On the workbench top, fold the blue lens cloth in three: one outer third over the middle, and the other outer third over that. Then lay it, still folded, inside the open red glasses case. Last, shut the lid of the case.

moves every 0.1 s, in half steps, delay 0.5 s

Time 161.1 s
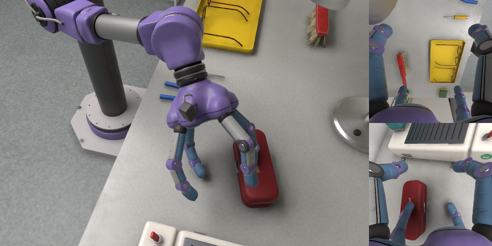C554 R518634316532566432448572546132t500424679i575500679m500576679r426498679 L547580419500600500416500446195t500610679i610500679m500390679r390500679

R471454508r501497500
R450450514r504493500
R430452517r505493500
R418452519
R419452518
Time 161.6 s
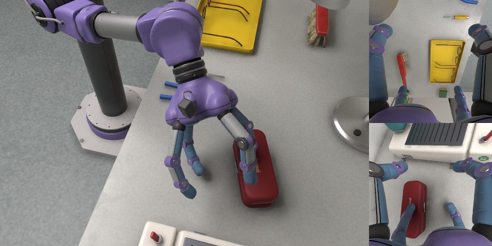C554 R517631316531567432447572546132t500424679i575500679m500576679r421507679 L547580419500600500416500446195t500610679i610500679m500390679r390500679

R433462515
R453472511
R474486505
hold
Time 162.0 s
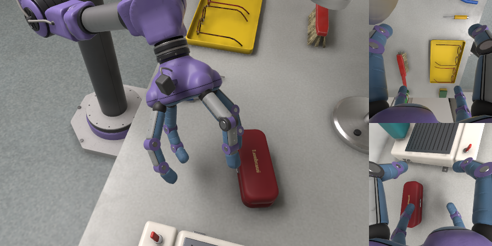C554 R507621319531566432447572545132t500424679i575500679m500576679r423502679 L547580419500600500416500446195t500610679i610500679m500390679r390500679

hold
hold
hold
hold
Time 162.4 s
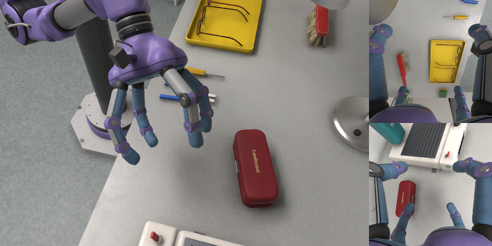C554 R493613323531566432447572545132t500424679i575500679m500576679r424500679 L547580419500600500416500446195t500610679i610500679m500390679r390500679

hold
hold
hold
hold
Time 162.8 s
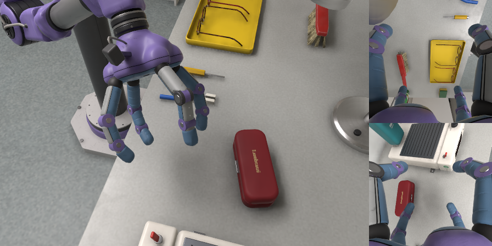C554 R492613323530566432447571546132t500424679i575500679m500576679r424500679 L547580419500600500416500446195t500610679i610500679m500390679r390500679

hold
hold
hold
hold
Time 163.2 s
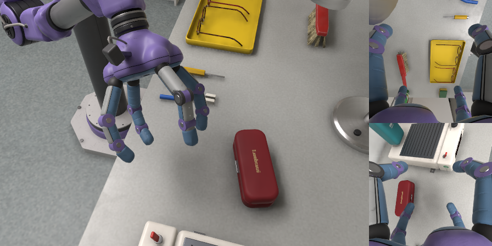C554 R492613323530567432447571546132t500424679i575500679m500576679r424500679 L547580419500600500416500446195t500610679i610500679m500390679r390500679

hold
hold
